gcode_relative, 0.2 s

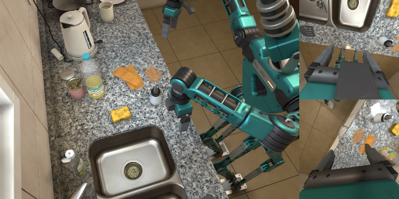R 362 -386 1124, 16 12 -98, 68 70 20, 94. L 497 79 1136, 0 0 -100, 0 -100 0, 94. Camera 728 509 1929, -16 -55 -82, -96 29 -1

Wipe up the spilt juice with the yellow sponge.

T1 G91 G1 X6.6 Y-26.2 Z-15.6 A5.9 B0.7 C-15.9 S94.0
